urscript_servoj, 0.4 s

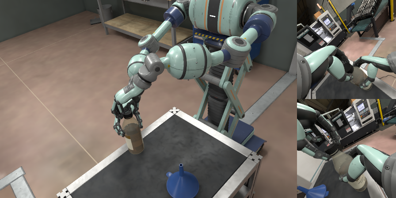R joints 70 3 -73 48 31 -21 109, 792 113 122, 30 85 -43, 94 -33 -1, 59, tips 15 11 124, 21 84 125, 4 85 125, -13 85 121. L joints 89 16 -72 44 76 -58 1, 794 111 206, 9 -5 -99, -90 43 -11, 37, tips 17 -18 124, 23 -69 126, 6 -71 125, -10 -41 60. Torso joints 456. Camera 1110 696 772, -46 -64 -62, -74 66 -13
servoj([1.2184, 0.0513, -1.2678, 0.8438, 0.5490, -0.3745, 1.9007]) # right
rq_move(98) # right
set_thumb([0.015, 0.011, 0.124]) # right
set_index([0.021, 0.084, 0.125]) # right
set_middle([0.004, 0.085, 0.125]) # right
set_ring([-0.013, 0.085, 0.121]) # right
servoj([1.5576, 0.2715, -1.2538, 0.7663, 1.3181, -1.0111, 0.0192]) # left
rq_move(156) # left
set_thumb([0.017, -0.018, 0.124]) # left
set_index([0.023, -0.069, 0.126]) # left
set_middle([0.006, -0.071, 0.125]) # left
set_ring([-0.010, -0.041, 0.060]) # left
set_torso([0.456])

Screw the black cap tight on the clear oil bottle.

servoj([1.2182, 0.0526, -1.2680, 0.8464, 0.5512, -0.3736, 1.9005]) # right
rq_move(136) # right
set_thumb([0.017, 0.044, 0.117]) # right
set_index([0.020, 0.067, 0.123]) # right
set_middle([0.004, 0.075, 0.123]) # right
set_ring([-0.011, 0.080, 0.121]) # right
servoj([1.6037, 0.2394, -1.4048, 0.8880, 0.9682, -1.1427, 0.7849]) # left
rq_move(111) # left
set_thumb([0.015, -0.012, 0.124]) # left
set_index([0.023, -0.081, 0.125]) # left
set_middle([0.006, -0.081, 0.125]) # left
set_ring([-0.010, -0.040, 0.065]) # left
